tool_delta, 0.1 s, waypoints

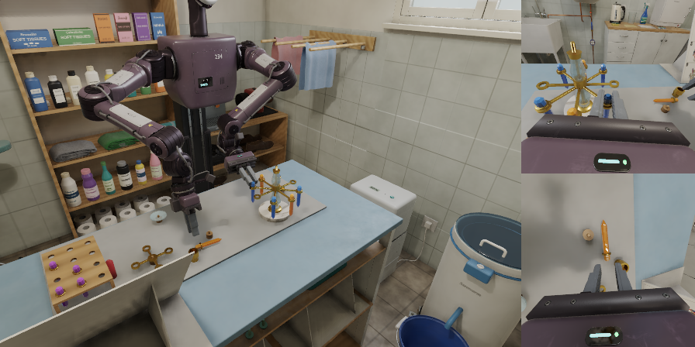R -200 623 748, 17 96 -24, 54 -29 -79, 25. L -25 568 951, 47 34 -82, -87 2 -49, 14. Base. Camera 1521, 1 49 87, 100 -1 0

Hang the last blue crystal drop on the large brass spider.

R499499501500501500500 L498501501500500500493 B500499500
